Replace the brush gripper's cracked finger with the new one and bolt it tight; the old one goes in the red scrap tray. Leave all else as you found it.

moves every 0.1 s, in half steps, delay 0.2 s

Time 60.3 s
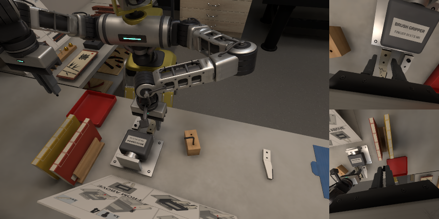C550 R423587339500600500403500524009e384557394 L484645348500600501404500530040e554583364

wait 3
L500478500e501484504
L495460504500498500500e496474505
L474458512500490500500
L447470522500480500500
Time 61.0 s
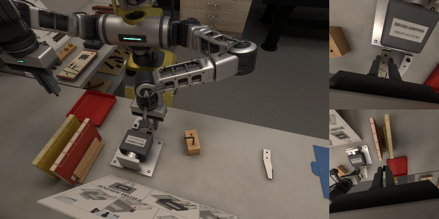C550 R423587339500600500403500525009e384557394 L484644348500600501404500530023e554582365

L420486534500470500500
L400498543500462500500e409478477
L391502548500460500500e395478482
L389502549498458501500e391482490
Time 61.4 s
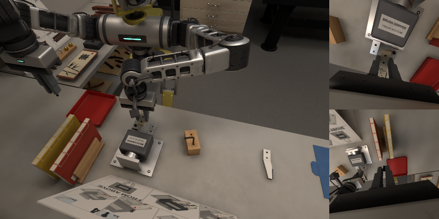C550 R423587339500600500403500524009e384557394 L473637352500600501401500516023e545577362

L391500550498458501500e391486500
L392498552498458501500e390488509
L392500549500458500500e390492516
L394502545501460502500e393496524
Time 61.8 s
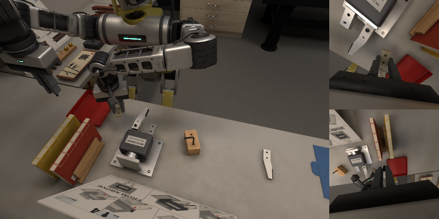C550 R423587339500600500403500525009e384557394 L449637363500600500401500484023e521573360

L402510542500462503500
L417520536498466501500
L447528522498478501500
L474532509
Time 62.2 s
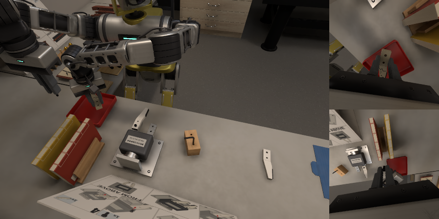C550 R423587339500600500403500524009e384557394 L426638374500600500411500455023e497572365

L491522502501498502500
hold
hold
hold
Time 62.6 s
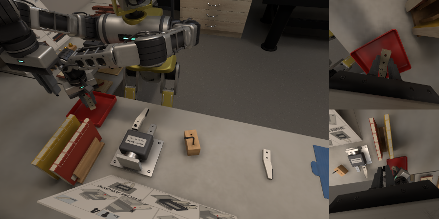C550 R423587339500600500403500524009e384557394 L418644377500600500416500446023e489576367

L497512500
L496528501
L494536502e490514503
L494538502e490512503
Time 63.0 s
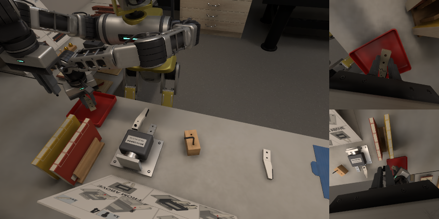C550 R423587340500600500403500524009e384557394 L418646377500600500416500446023e489577367

L497536500
L499532498
L502526499
L501520502
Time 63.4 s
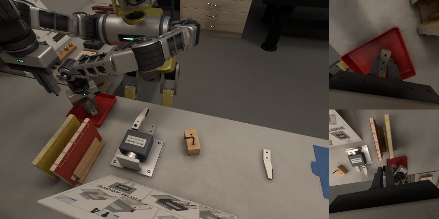C550 R423587340500600500403500524009e384557394 L417654377500600500416500446023e487580367

L501512502
L500506500500500500515
hold
hold
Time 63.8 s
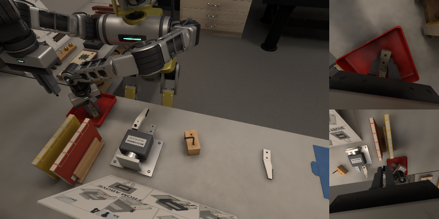C550 R423587339500600500403500524009e384557394 L417658377500600500416500446023e486583367

hold
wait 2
L500476500
L503452500500498500500
L520438493500490500500
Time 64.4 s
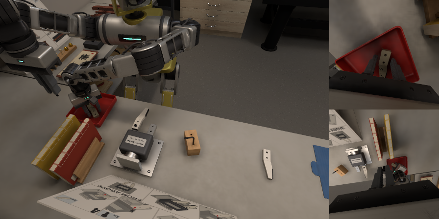C550 R423587339500600500403500524009e384557394 L417657377500600500416500446038e486583367

L545438484500482500500e549454489
L577452476500472500500e577452483
L602470470500462500500e601462478
L615478468502456499500e613470482
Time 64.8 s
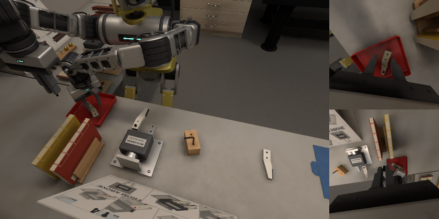C550 R423587339500600500403500524009e384557394 L424644375499600500421499438038e492575366

L620478467502456499500e617472491
L620478467502456499500e617476501
L620480467500456497500e617482511
L619478470500456497500e617488521
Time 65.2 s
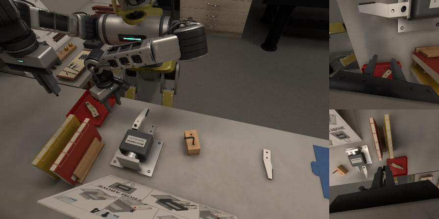C550 R423587339500600500403500524009e384557394 L446640368499600500442499419038e517568362

L619476470502456499500e620492531
L618478468500456500500e614498538
L617484464500456497505e606508544
L616488462500456497500e599516547
